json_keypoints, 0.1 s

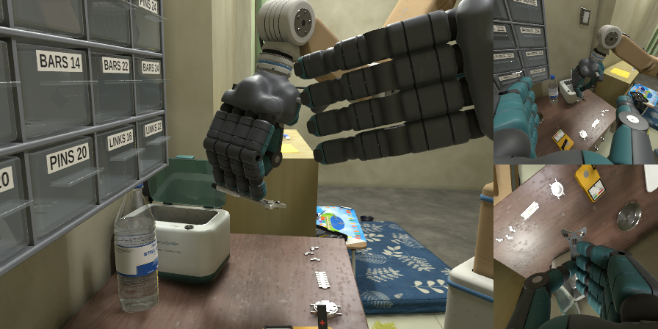R 621 -250 194, 26 -6 -96, 95 19 25, 0, tips 0 -10 179, 43 12 183, 14 12 183, -14 11 183, -43 11 183. L 639 14 342, 6 -97 -24, -99 -9 10, 156, tips 0 97 180, 43 -93 183, 14 -93 183, -14 -93 183, -43 -93 183. Camera 1039 292 361, -60 -77 -20, -79 61 0
{"right": {"points": [589.9, -242.0, 309.5, 611.8, -251.5, 191.4, 630.9, -247.7, 196.4], "thumb": [0.0, -10.1, 179.3], "index": [42.7, 11.5, 183.4], "middle": [14.2, 11.6, 183.5], "ring": [-14.2, 11.5, 183.4], "little": [-42.7, 11.5, 183.4]}, "left": {"points": [631.7, 130.1, 371.4, 552.0, 5.9, 351.3, 726.7, 21.9, 333.4], "thumb": [0.0, 96.6, 180.2], "index": [42.7, -93.4, 183.4], "middle": [14.2, -93.4, 183.4], "ring": [-14.2, -93.4, 183.4], "little": [-42.7, -93.4, 183.4]}}

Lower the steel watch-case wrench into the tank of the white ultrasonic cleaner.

{"right": {"points": [609.9, -255.5, 316.5, 630.7, -270.5, 198.9, 649.2, -264.0, 203.0], "thumb": [0.0, 11.8, 167.3], "index": [42.7, 1.5, 179.4], "middle": [14.2, 1.6, 179.5], "ring": [-14.2, 1.5, 179.4], "little": [-42.7, 1.5, 179.4]}, "left": {"points": [631.7, 130.1, 371.3, 551.9, 5.9, 351.1, 726.7, 21.9, 333.4]}}
